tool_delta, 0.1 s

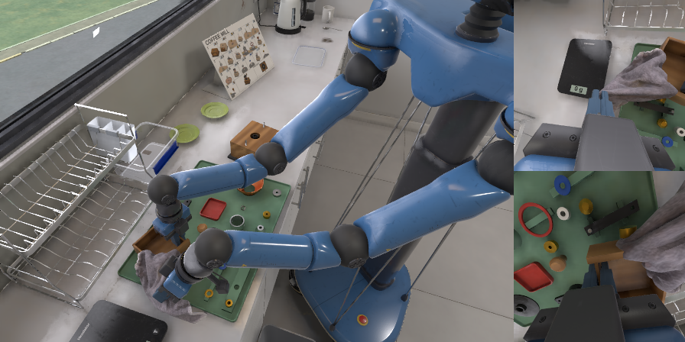R -225 818 514, 0 100 0, -60 0 -80, 9. L -217 736 315, -61 79 -8, 25 29 92, 4. Base. Camera 1737, 1 71 70, 100 -1 0

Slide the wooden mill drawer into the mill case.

R499499500500500500491 L503506490501500500496 B500500500
